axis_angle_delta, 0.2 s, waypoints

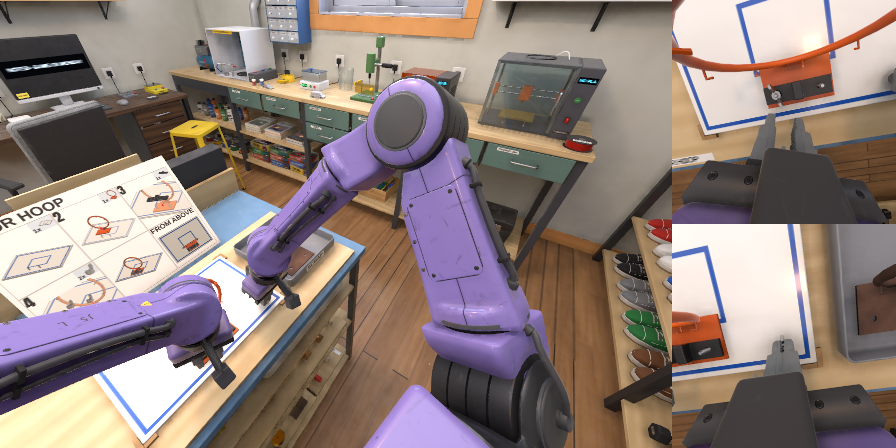R 514 -203 44, 28 7 -96, 22 -97 0, 3. L 456 -46 72, 23 6 -97, -19 -98 -10, 24. Base. Camera 111 -59 605, 55 -53 -64, -70 -72 0

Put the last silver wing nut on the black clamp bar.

right position: 0.0 0.0 -0.1; rotation: -0.52 0.66 0.55 0.2; gripper: 0.0
left position: 0.8 0.6 0.2; rotation: -0.14 -0.15 0.98 23.0
base: 0.0 0.0 0.0
